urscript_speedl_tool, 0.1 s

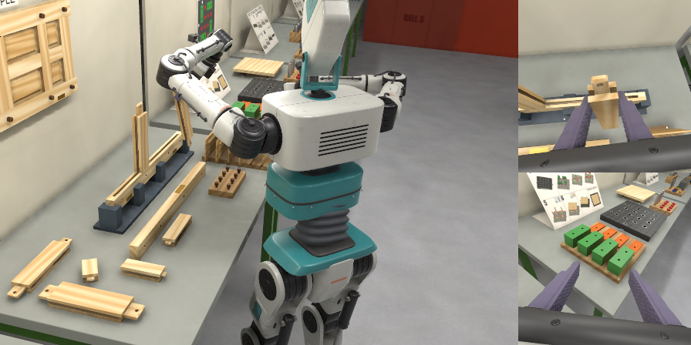R 160 717 2163, -26 50 83, 95 0 30, 82. L -243 627 1855, -55 81 20, 21 -10 97, 42. Base. Camera 939, 3 45 89, 100 -6 0

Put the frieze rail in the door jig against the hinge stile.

speedl(in_tool([0.000, 0.000, 0.000, 0.00, 0.00, 0.00]), a=5) # right
rq_move(92) # right
speedl(in_tool([0.145, -0.031, 0.099, 0.17, 0.53, 0.26]), a=5) # left
rq_move(192) # left
set_base([0.000, 0.000, 0.00])
